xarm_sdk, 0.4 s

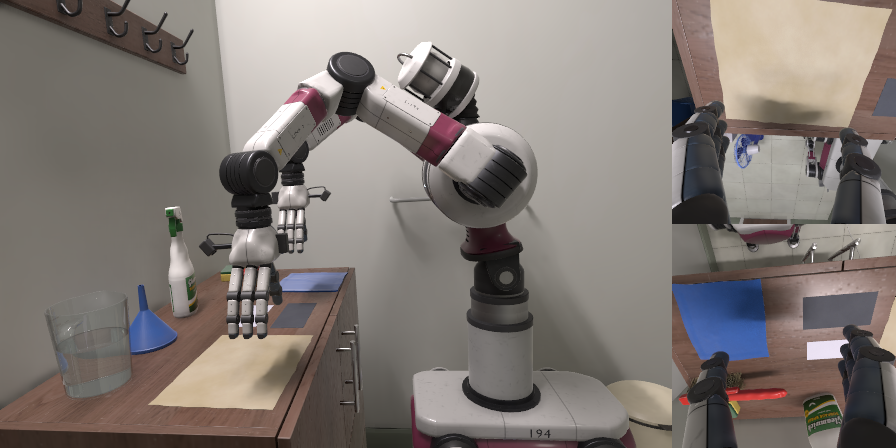R 540 55 153, 0 0 -100, 0 100 0, 126, tips 0 -75 145, 23 74 147, 0 74 147, -23 74 147. L 512 443 106, -1 0 -100, -3 -100 0, 126, tips 0 76 145, 23 -74 147, 0 -74 147, -23 -74 147. Camera 278 1098 344, 15 -98 -14, -99 -14 -7
right.set_servo_cartesian([540.0, 55.5, 152.7, -180.0, 0.1, 180.0])
right.set_gripper_position(850)
right.move_thumb(0.0, -75.3, 145.1)
right.move_index(23.0, 73.6, 146.7)
right.move_middle(0.0, 73.6, 146.7)
right.move_ring(-23.0, 73.6, 146.7)
left.set_servo_cartesian([512.0, 442.6, 106.0, -179.9, 0.5, -1.6])
left.set_gripper_position(850)
left.move_thumb(0.0, 75.8, 144.9)
left.move_index(23.0, -74.1, 146.5)
left.move_middle(0.0, -74.1, 146.5)
left.move_ring(-23.0, -74.1, 146.5)

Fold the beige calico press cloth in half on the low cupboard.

right.set_servo_cartesian([540.1, 55.3, 152.6, -180.0, 0.1, 180.0])
left.set_servo_cartesian([560.2, 425.2, 64.8, -180.2, -0.1, -2.4])
